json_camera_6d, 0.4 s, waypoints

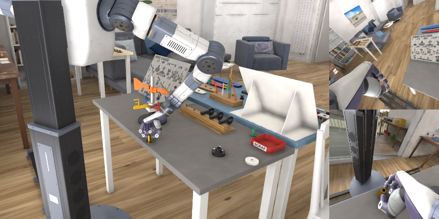R -72 138 1275, -8 100 -1, -98 -8 20, 3, tips 17 33 107, 19 58 108, 7 43 68, -10 40 61, -21 40 55. L -521 -497 1529, 14 93 34, -13 36 -92, 0, tips 15 -38 125, 16 -56 126, 6 -44 74, -10 -40 66, -22 -39 59. Base. Camera 598, 0 -93 -36
{"right": {"position": [-0.072, 0.138, 1.275], "rotation": [-0.201, -0.025, -0.979, -0.976, -0.081, 0.202], "gripper": 0.003, "thumb": [0.017, 0.033, 0.107], "index": [0.019, 0.058, 0.108], "middle": [0.007, 0.043, 0.068], "ring": [-0.010, 0.040, 0.061], "little": [-0.021, 0.040, 0.055]}, "left": {"position": [-0.521, -0.497, 1.529], "rotation": [0.981, -0.082, -0.174, -0.134, 0.356, -0.925], "gripper": 0.000, "thumb": [0.015, -0.038, 0.125], "index": [0.016, -0.056, 0.126], "middle": [0.006, -0.044, 0.074], "ring": [-0.010, -0.040, 0.066], "little": [-0.022, -0.039, 0.059]}, "base": [0.000, 0.000, 0.000]}

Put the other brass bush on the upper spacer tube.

{"right": {"position": [-0.072, 0.121, 1.267], "rotation": [-0.201, -0.025, -0.979, -0.976, -0.081, 0.203], "gripper": 0.000, "thumb": [0.018, 0.040, 0.103], "index": [0.020, 0.049, 0.104], "middle": [0.007, 0.043, 0.063], "ring": [-0.010, 0.041, 0.057], "little": [-0.021, 0.041, 0.052]}, "left": {"position": [-0.521, -0.497, 1.529], "rotation": [0.981, -0.081, -0.174, -0.134, 0.356, -0.925], "gripper": 0.000, "thumb": [0.014, -0.039, 0.124], "index": [0.016, -0.056, 0.126], "middle": [0.006, -0.044, 0.075], "ring": [-0.010, -0.041, 0.066], "little": [-0.021, -0.039, 0.059]}, "base": [0.000, 0.000, 0.000]}
